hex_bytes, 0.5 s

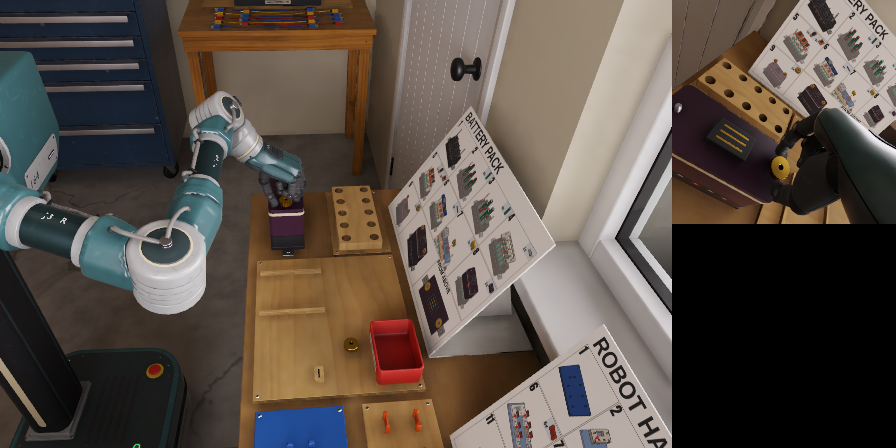R -88 637 813, 3 100 -1, 100 -3 9, 16, tips 10 26 124, 21 69 126, 7 45 69, -10 41 62, -21 41 56. Camera 758, 2 65 76, 100 -2 0

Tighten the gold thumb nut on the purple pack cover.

7FC7FE804800800800FFF83A8C67F47E87357DA800800800800800800800800800
